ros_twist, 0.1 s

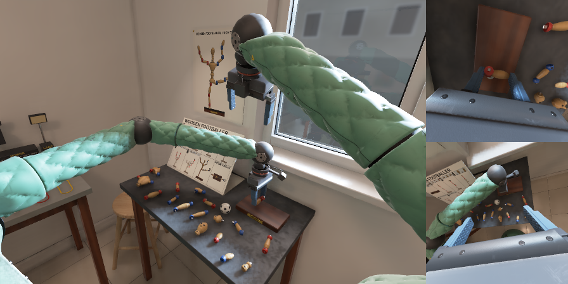R 719 -73 470, 35 19 -92, 7 -98 -17, 110. L 873 -56 68, -1 -6 -100, -100 1 0, 53. Camera 216 -413 630, 66 63 -39, 70 -72 2

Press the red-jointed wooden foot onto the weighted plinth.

right_twist: {linear: {x: 0.000, y: -0.001, z: 0.000}, angular: {x: 0.00, y: 0.00, z: 0.00}}
right_gripper: {position: 0.110}
left_twist: {linear: {x: -0.010, y: 0.048, z: 0.011}, angular: {x: -0.73, y: 0.03, z: 0.00}}
left_gripper: {position: 0.044}
